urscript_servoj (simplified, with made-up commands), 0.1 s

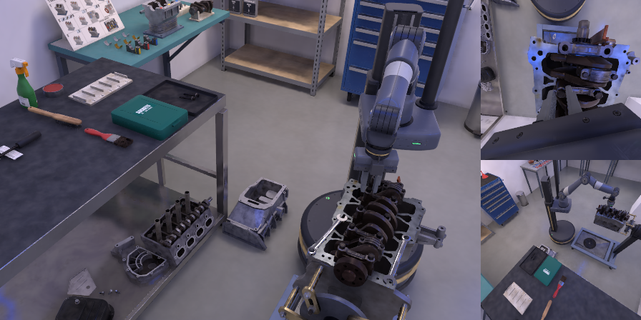R joints 14 55 44 0 82 -16, 650 -148 1019, 0 0 -100, -3 100 0, 22. Torso joints 530. Base. Camera 1714 -376 1864, -80 -10 -60, -14 99 2
servoj([0.2472, 0.9518, 0.7638, 0.0008, 1.4251, -0.2788])
rq_move(204)
set_torso([0.530])
set_base([0.000, 0.000, 0.0000])

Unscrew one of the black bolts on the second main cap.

servoj([0.2473, 0.9509, 0.7653, -0.0004, 1.4248, 0.1934])
